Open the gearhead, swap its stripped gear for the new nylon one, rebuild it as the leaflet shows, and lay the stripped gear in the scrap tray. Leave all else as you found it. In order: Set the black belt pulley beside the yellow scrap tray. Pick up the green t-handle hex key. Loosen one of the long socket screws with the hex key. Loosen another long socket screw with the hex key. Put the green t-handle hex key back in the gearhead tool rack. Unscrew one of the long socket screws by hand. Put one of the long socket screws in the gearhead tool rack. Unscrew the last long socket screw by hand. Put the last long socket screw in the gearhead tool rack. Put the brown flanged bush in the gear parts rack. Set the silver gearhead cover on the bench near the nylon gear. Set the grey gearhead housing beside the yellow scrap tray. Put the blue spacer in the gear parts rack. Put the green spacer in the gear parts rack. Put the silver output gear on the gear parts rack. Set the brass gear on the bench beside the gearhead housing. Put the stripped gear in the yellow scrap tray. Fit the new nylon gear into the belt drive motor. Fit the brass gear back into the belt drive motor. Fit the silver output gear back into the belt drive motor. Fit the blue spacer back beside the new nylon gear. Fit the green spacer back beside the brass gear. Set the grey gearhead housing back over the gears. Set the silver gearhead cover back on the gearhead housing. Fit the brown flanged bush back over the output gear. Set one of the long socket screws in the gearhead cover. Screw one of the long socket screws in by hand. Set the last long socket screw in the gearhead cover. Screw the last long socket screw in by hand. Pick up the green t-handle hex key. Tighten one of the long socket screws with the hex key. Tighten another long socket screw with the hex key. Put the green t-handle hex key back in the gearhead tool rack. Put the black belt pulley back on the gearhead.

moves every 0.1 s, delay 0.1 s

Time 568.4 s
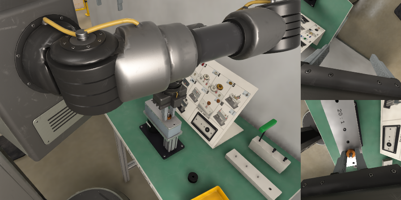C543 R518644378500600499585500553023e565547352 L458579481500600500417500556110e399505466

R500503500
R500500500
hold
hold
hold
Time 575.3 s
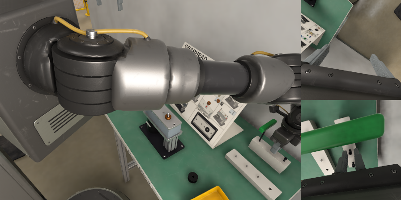C543 R619669357500600500585500553018e569567333 L458579481500600500417500556110e399506466

R498500500
hold
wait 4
R500500499500500500487
hold
hold
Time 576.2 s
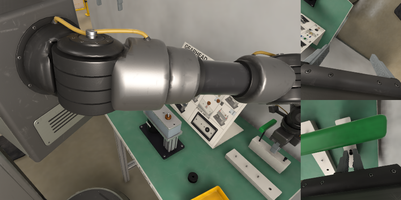C543 R619669357500600500585500553013e569567333 L458579481500600500417500556110e399506466

hold
hold
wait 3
R500495500
R499490501
R499487501
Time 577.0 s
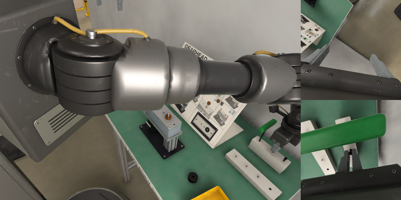C543 R619668357500600500585500553008e569567332 L458579481500600500417500556110e399506466

R499486500
R499485500
R500485499
R500485500
R499484500
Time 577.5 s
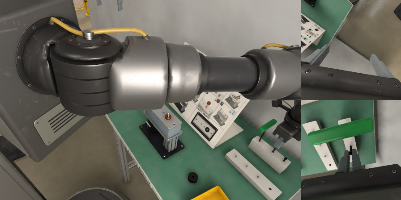C543 R619661357500600500585500553008e571561329 L458579481500600500417500556110e399506466

R499482500
R500478499
R500469499
R499462499
R493460498
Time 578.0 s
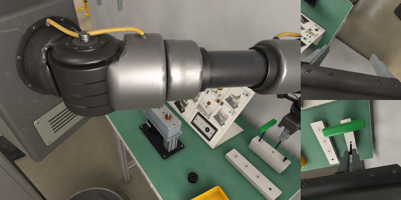C543 R619649357500600500585499553008e573553325 L458579481500600500417500556110e399506466

R487463496
R480469491
R473475487
R466479484e499483460
R461481485
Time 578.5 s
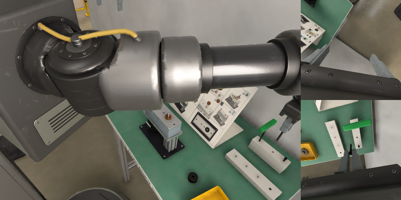C543 R610634353501600500585499553008e574541311 L458579481500600500417500556110e399506466

R457483488
R456485493
R455488500
R453492507
R450494511
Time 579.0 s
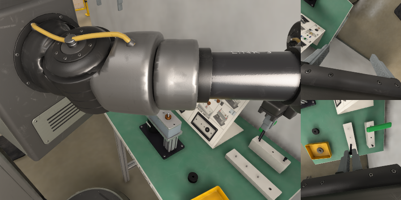C543 R588626350501600500585499553008e572537295 L458579481500600500417500556110e399505466

R448494514
R446495515
R444495515e502492522
R443496516e502490529
R443496517
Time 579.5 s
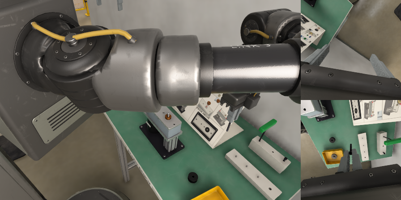C543 R563623357501600500585499553008e572535299 L458579481500600500417500556110e399505466

R443497517
R444497518e498490548
R445497518e493481556
R447496518e489480559
R455497515e488487552
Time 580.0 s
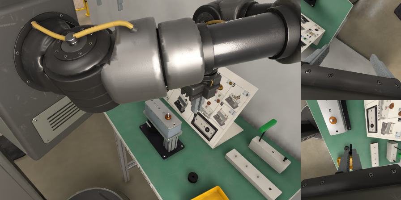C543 R536621365501600500585499553008e572529321 L458579481500600500417500556110e399505466

R465500511
R478507506
R489514503
R497515501
R500512500
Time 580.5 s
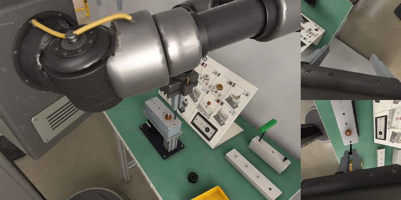C543 R523624370500600500585500553008e568528339 L458579481500600500417500556110e399505466

R500508500
R499506500
R499505500
R499505500
hold
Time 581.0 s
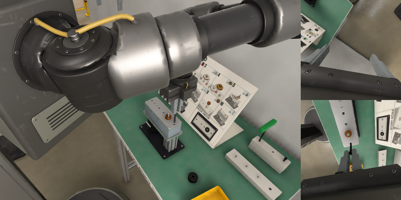C543 R523628370500600500585500553008e568532340 L458579481500600500417500556110e399505466

hold
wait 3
R500501500
R500502500
R500503500
R500503500
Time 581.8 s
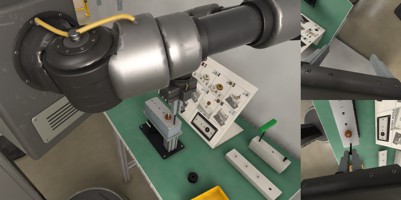C543 R523629370500600500585500553008e568533341 L458579481500600500417500556110e399505466

R500503500
R500503500
R500503499
R499503499
R499503500
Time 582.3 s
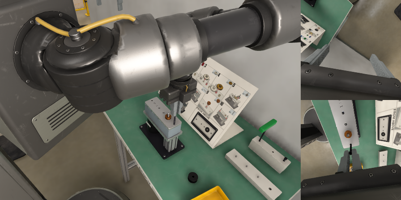C543 R523631370500600500585500553008e569534341 L458579481500600500417500556110e399505466

R499503500
hold
R500503500
R500504500
R500505500
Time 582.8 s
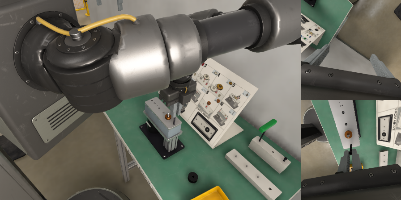C543 R523632370500600500585500553008e569536341 L458579481500600500417500556110e399505466

R500506500
R500506500
R500506500
R500505500
R500506500
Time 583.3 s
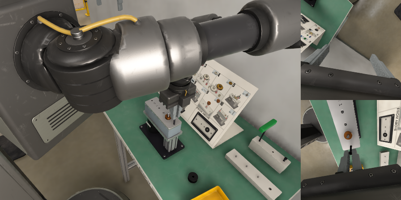C543 R523635370500600500585500553008e569538342 L458579481500600500417500556110e399505466

R500506501
R500506500
R500506500
R499506500
R499506500
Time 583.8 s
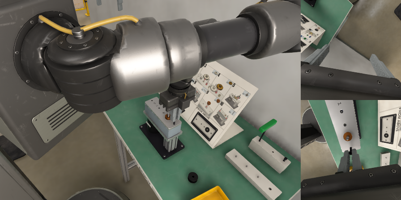C543 R523638370500600500585500553008e569541342 L458579481500600500417500556110e399505466

R500506499
R500506499e499502503
R500506500
R500505500
R500504500
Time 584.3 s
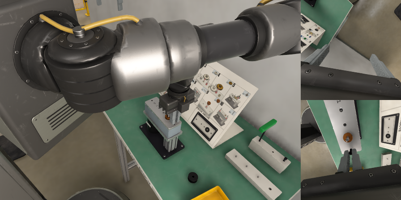C543 R523641370500600500585500553008e568543343 L458579481500600500417500556110e399505466

R500503500
R500502500
R500502499
R500503500
R500503500
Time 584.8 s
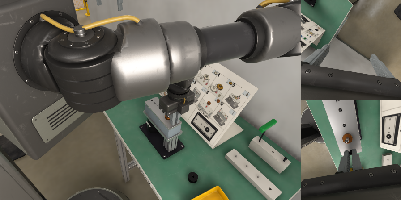C543 R523643370500600500585500553008e568544343 L458579481500600500417500556110e399505466

R500503500
hold
R500500500
hold
hold
hold
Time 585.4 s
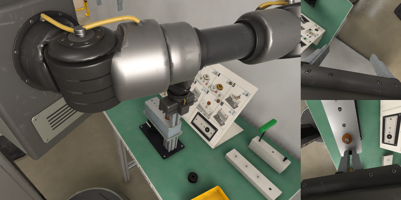C543 R523644370500600500585500553008e568545343 L458579481500600500417500556110e399505466

hold
hold
R500500500500500500506
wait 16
R499500500500501500500
R499500500500507500500
R499500500500513500500
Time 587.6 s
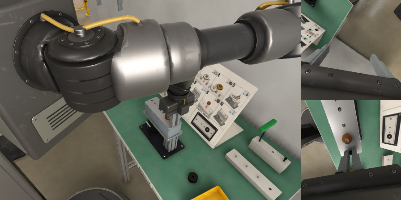C543 R523644370500600500586500551009e568545343 L458579481500600500417500556110e399505466

R500500500500516500500
R500500500500516500500
R500500500500516500500
R500500500500517500500
R500500500500517500500
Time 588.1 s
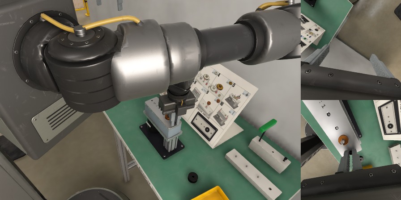C543 R523644370500600500596500527009e569545343 L458579481500600500417500556110e399505466

R500500500500517500500
R500500500500517500500
R500500500500517500500
R500500500500516500500
R500500500500516500500
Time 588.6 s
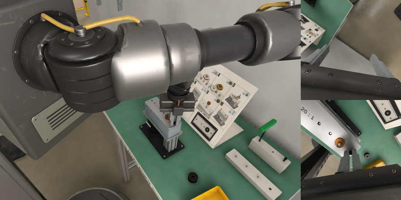C543 R523644370500600500600500497009e569546343 L458579481500600500417500556110e399505466

R500500500500517500500
R500500500500517500500
R501500500500516500500
R501500500500516500500
R500500500500517500500
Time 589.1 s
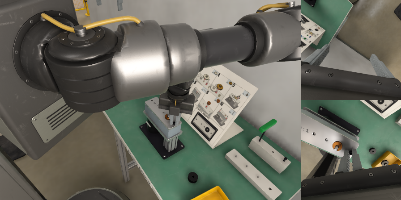C543 R523644370500600500595500469009e569546342 L458579481500600500417500556110e399505466

R500500500500516499500
hold
R500500500500503500500
hold
hold
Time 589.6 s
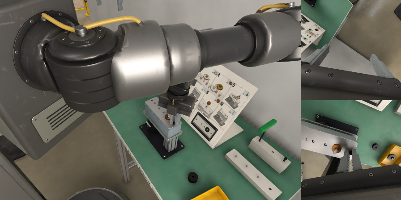C543 R523644370500600500588500453009e569546343 L458579481500600500417500556110e399505466

R500500500500503500500
R500500500500516500500
R500500500500530500500
R500500500500537500500
R500500500500538500500
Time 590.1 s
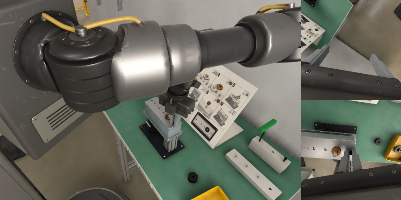C543 R523644370500600500572500431009e569547342 L458579481500600500417500556110e399505466

R500500500500538500500
R500500500500538500500
R500500500500538500500
R500500500500538500500
R500500500500539499500
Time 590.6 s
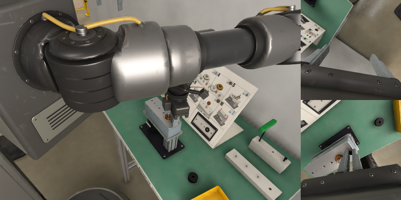C543 R522644370500600500515500401009e569548342 L458579481500600500417500556110e399505466

R500500500500538499500
R500500500500538500500
R501500500500538500500
R501500500500539500500
R501500500500539500500
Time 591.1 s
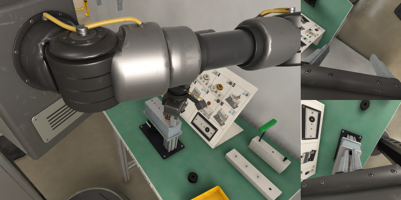C543 R523644370500600500451500413009e569548342 L458579481500600500417500556110e399505466

R501500500500539500500
R501500500500538500500
R501500500500538500500
R500500500500538500500
R500500500500539499500
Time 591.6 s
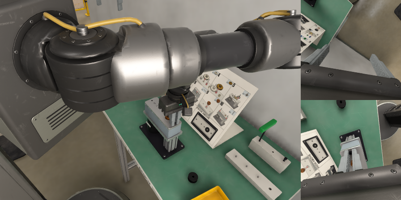C543 R523644370500600500407500462009e569549341 L458579481500600500417500556110e399505466

R500500500500538500500
R500500500500535500500
R500500500500522500500
R500500500500509500500
hold
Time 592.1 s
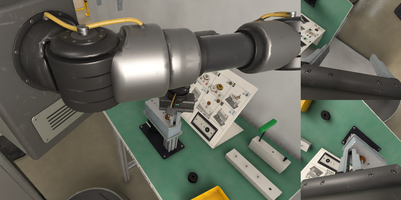C543 R523644370500600500401500513009e569550341 L458579481500600500417500556110e399505466

hold
R500500500500500500514
R500500500500500500507
hold
hold
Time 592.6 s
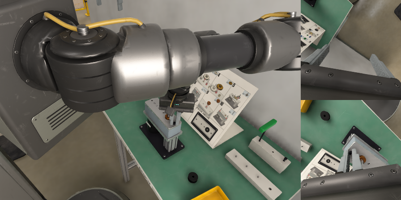C543 R523644370500600500401500514009e569550341 L458579481500600500417500556110e399505466

hold
hold
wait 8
R500500500500497500500
R500500500500486500500
R500500499500474500500
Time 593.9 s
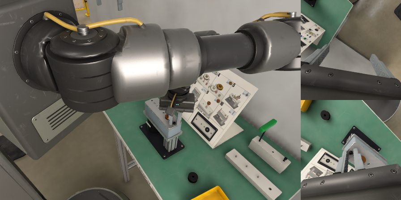C543 R523644370500600500401500511016e569550341 L458579481500600500417500556110e399505466

R500500499500468500500
R499500500500467500500
R499499500500467500500
R500499500500466500500
R500500500500466500500
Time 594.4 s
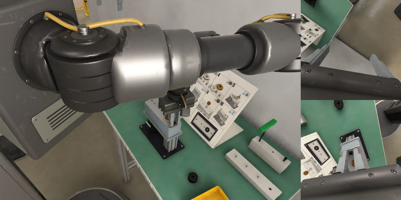C543 R523644370500600500410500457016e569551341 L458579481500600500417500556110e399505466

R500500500500467500500
R500500500500466500500
R500500500500466500500
R500500500500466500500
R500500499500467500500
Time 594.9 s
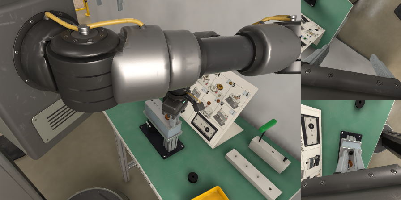C543 R523644370500600500448500415016e569552340 L458579481500600500417500556110e399505466

R500500499500467500500
R500500499500466500500
R500500500500466500500
R500500500500466500500
R500500500500467500500
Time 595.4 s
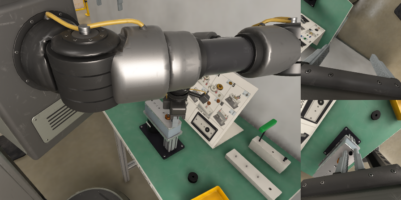C543 R523644370500600500504500400016e569552340 L458579481500600500417500556110e399505466

R500500500500466500500
R500500500500466500500
R500499501500467500500
R499499501500467500500
R499500500500467500500
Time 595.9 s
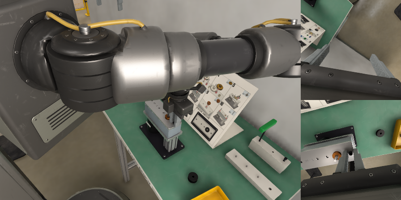C543 R523644370500600500558500419016e569553339 L458579481500600500417500556110e399505466

R500500499500467500500
R500500499500467500500
R500500500500467500500
R500500500500467500500
R500500500500469500500
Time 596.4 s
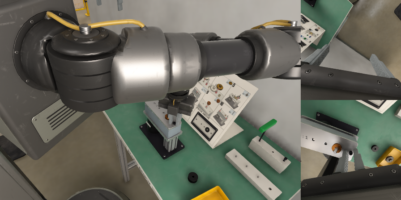C543 R523644370501600500593500463016e569554339 L458579481500600500417500556110e399505466

R499500500500480500500
hold
hold
hold
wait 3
R500500500500500500497
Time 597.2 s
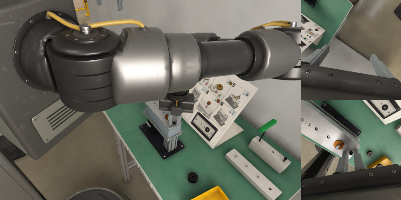C543 R523644370501600500599500486016e569554339 L458579481500600500417500556110e399505466

R500500500500500500497
R500500500500500500497
hold
R500500500500500500497
hold
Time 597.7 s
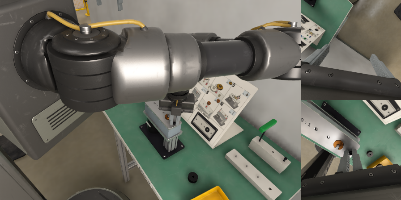C543 R523644370501600500599499486009e569554339 L458579481500600500417500556110e399505466

hold
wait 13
R500500500500504500500
R500500500500518500500
R500500500500533500500
R500500500500542500500
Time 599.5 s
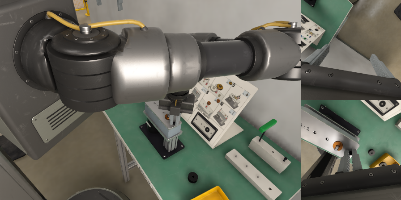C543 R523644370500600500596500471009e569554339 L458579481500600500417500556110e399505466

R500500500500543500500
R500500500500543500500
R500500500500543500500
R500500500500543499500
R500500500500543499500
